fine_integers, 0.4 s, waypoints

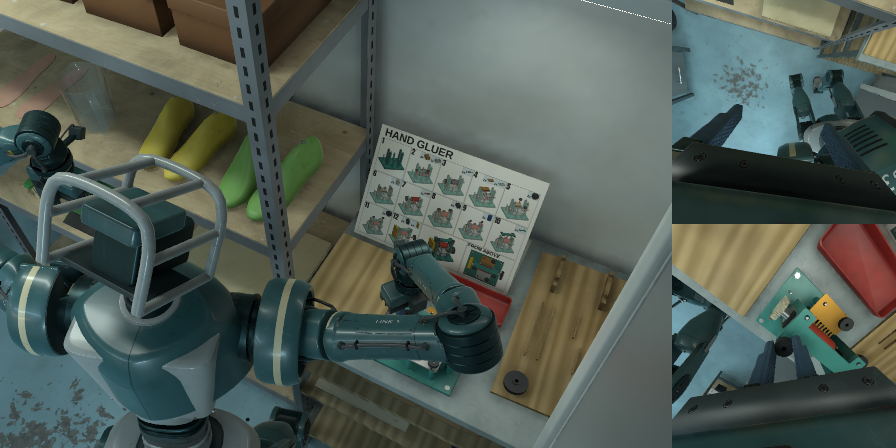R 249 -417 165, 1 0 -100, 54 -84 0, 24. L 229 221 432, 0 0 -100, -34 -94 0, 110. Base. Camera -504 -402 1421, 61 11 -79, 14 -99 -2
24939,-41683,16461,30102,8919,84,2351,22942,22149,43189,-30943,5420,49,11000,0,0,0

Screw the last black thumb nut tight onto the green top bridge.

24802,-41656,16456,30096,9016,28,3851,22909,22141,43194,-30940,5421,45,11000,-4,-11,0
